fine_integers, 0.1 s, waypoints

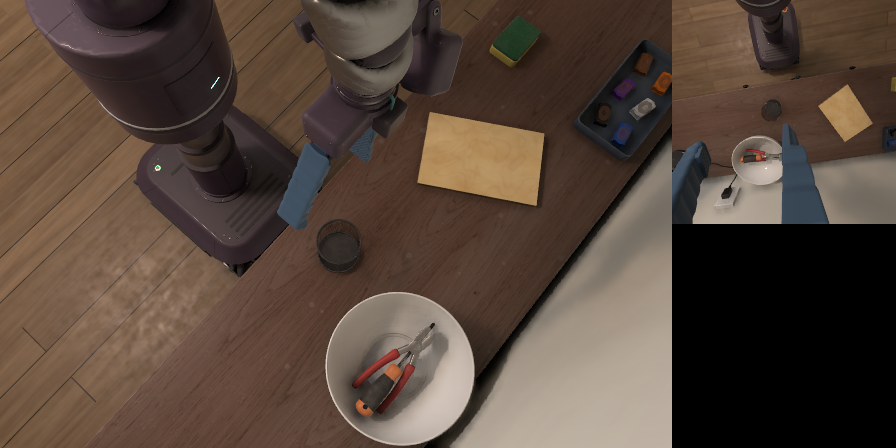R 514 1 368, 0 0 -100, 0 100 0, 116. Camera 675 -233 1036, -17 20 -96, 76 66 1
51411,116,36844,6,-31406,-3,11600

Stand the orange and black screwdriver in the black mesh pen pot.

51411,116,36844,6,-31406,-3,11600
